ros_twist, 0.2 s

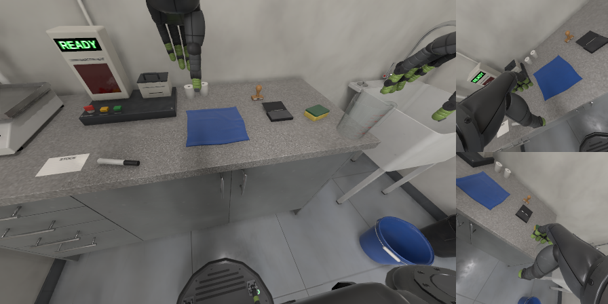R 311 -417 274, 0 0 -100, 100 2 0, 82, tips 15 -2 124, 21 95 126, 4 96 125, -12 96 122, -28 96 106. L 442 -21 295, 0 0 -100, -100 2 0, 82, tips 15 2 124, 21 -95 126, 4 -95 125, -12 -96 122, -28 -97 106. Camera 118 -19 413, 66 -14 -74, -20 -98 2

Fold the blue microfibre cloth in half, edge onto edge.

right_twist: {linear: {x: 0.014, y: 0.006, z: -0.091}, angular: {x: -0.03, y: 0.01, z: 0.07}}
right_gripper: {position: 0.061}
right_thumb: {thumb_x: 0.001, thumb_y: 0.044, thumb_z: -0.001}
right_index: {index_x: 0.000, index_y: -0.041, index_z: -0.001}
right_middle: {middle_x: 0.000, middle_y: -0.047, middle_z: 0.000}
right_ring: {ring_x: 0.000, ring_y: -0.047, ring_z: 0.000}
right_little: {little_x: 0.005, little_y: -0.019, little_z: 0.013}
left_twist: {linear: {x: 0.029, y: 0.007, z: -0.049}, angular: {x: 0.01, y: 0.00, z: -0.10}}
left_gripper: {position: 0.061}
left_thumb: {thumb_x: 0.001, thumb_y: -0.044, thumb_z: -0.001}
left_index: {index_x: 0.000, index_y: 0.041, index_z: -0.001}
left_middle: {middle_x: 0.000, middle_y: 0.047, middle_z: 0.000}
left_ring: {ring_x: 0.000, ring_y: 0.045, ring_z: 0.000}
left_little: {little_x: 0.005, little_y: 0.019, little_z: 0.013}
